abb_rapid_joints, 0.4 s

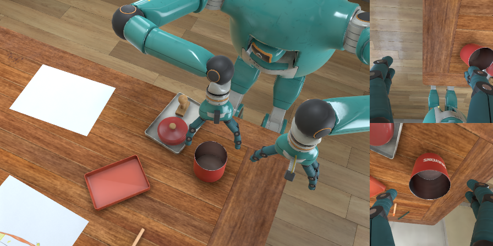R joints 120 57 -71 113 -98 83 150, 525 -47 128, 31 14 -94, -40 92 0, 122, tips 0 -70 145, 12 69 147, -12 69 146. L joints 135 58 -77 77 -73 103 -39, 579 150 236, 0 0 -100, 0 -100 0, 126, tips 0 75 145, 12 -74 147, -12 -74 147. Torso joints 330. Camera 1010 75 1042, -47 -21 -86, -42 91 1
T_ROB_R: MoveAbsJ [119.7,57.5,-70.5,113.3,-97.7,82.8,150.5], vmax, fine, tool0;
T_ROB_R: g_MoveTo 122.4;
T_ROB_R: Set_thumb [0.0,-70.5,145.4];
T_ROB_R: Set_index [11.5,68.9,146.6];
T_ROB_R: Set_middle [-11.5,69.1,146.5];
T_ROB_L: MoveAbsJ [134.5,57.9,-77.1,77.0,-73.3,103.0,-38.9], vmax, fine, tool0;
T_ROB_L: g_MoveTo 126.1;
T_ROB_L: Set_thumb [0.0,75.2,145.4];
T_ROB_L: Set_index [11.5,-74.1,146.5];
T_ROB_L: Set_middle [-11.5,-74.1,146.5];
Set_torso [330.1];

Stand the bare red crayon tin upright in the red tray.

T_ROB_R: MoveAbsJ [116.6,55.1,-74.2,110.9,-102.5,78.7,150.3], vmax, fine, tool0;
T_ROB_R: g_MoveTo 122.1;
T_ROB_R: Set_thumb [0.0,-70.4,145.4];
T_ROB_R: Set_index [11.5,69.3,146.5];
T_ROB_R: Set_middle [-11.5,69.4,147.1];
T_ROB_L: MoveAbsJ [134.4,57.9,-77.1,77.1,-73.3,102.9,-38.9], vmax, fine, tool0;
